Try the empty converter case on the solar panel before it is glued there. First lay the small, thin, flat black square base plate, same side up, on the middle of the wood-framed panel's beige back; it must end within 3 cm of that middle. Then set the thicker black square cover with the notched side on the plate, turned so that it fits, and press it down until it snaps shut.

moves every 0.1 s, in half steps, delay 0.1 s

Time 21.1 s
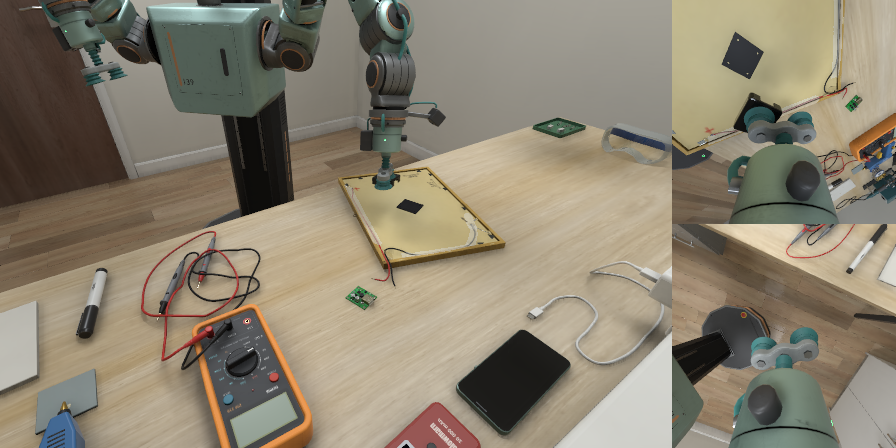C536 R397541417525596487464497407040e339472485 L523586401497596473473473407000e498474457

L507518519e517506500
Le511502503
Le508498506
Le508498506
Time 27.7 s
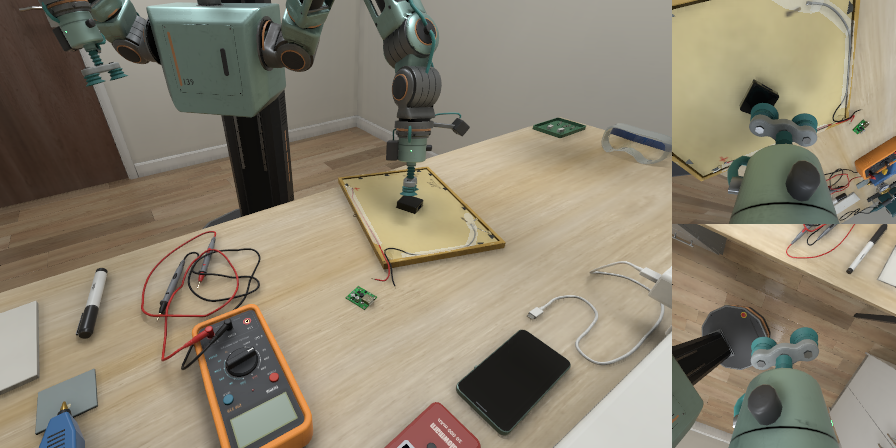C536 R397541417525596487464497407040e339472485 L535589403502596471473472408040e504479455

L475434540475496471500e427440553
L472440546475496471500e422450552
L470444550475496474500e404462539
L468450553477496475500e388476524
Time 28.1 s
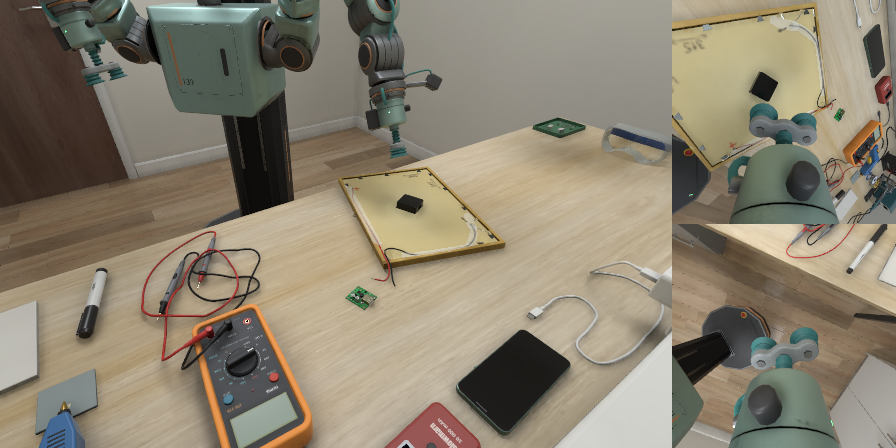C536 R397541417525596487464497407040e339472485 L530575412522586455469462413040e489466466

L471460545482498481500e399488516
L477472533488498487500e433494517
L490486518e470496512
L498498507499500499500
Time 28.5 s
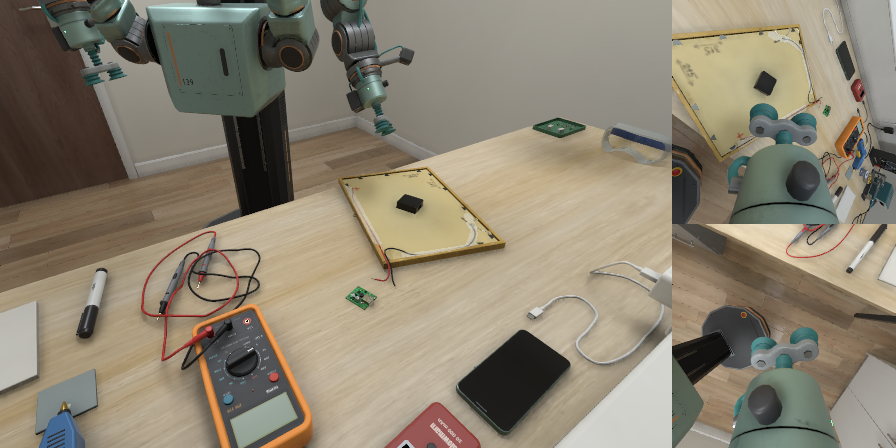C536 R396541417525596487464497407040e339472485 L524567421534576445465456417040e469462471

hold
hold
hold
hold
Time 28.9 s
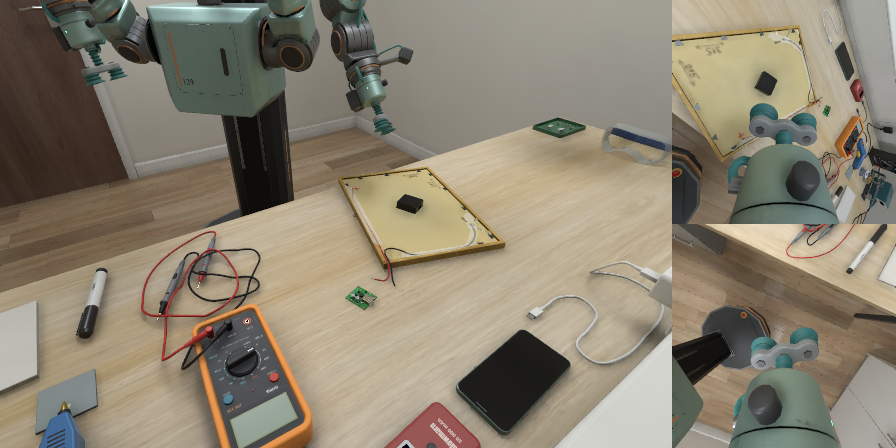C536 R397541417525596487464497407040e339472485 L524567421534576445465456417040e468462471

hold
hold
hold
hold
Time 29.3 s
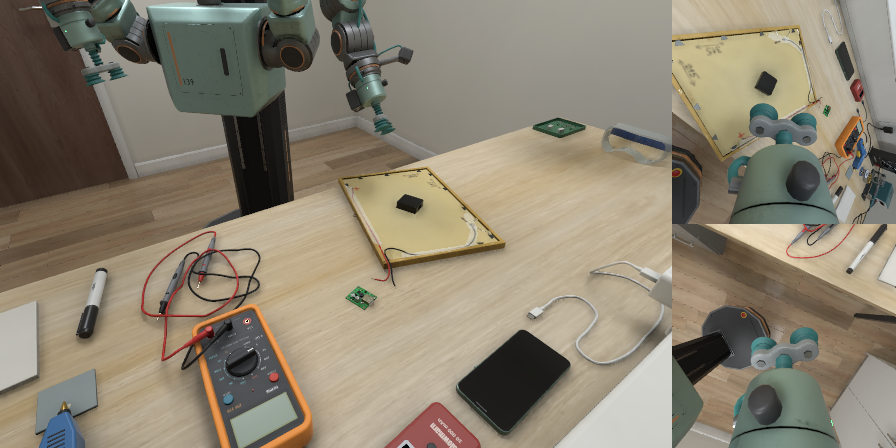C536 R397541417525596487464497407040e339472485 L524567421534576445465456417040e468462471

hold
hold
hold
hold
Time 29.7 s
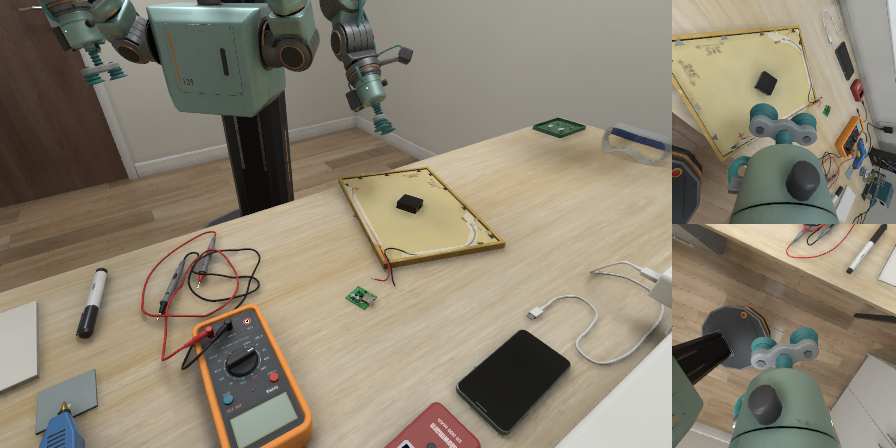C536 R397541417525596487464497407040e339472485 L524567421534576445465456417040e468462471

done
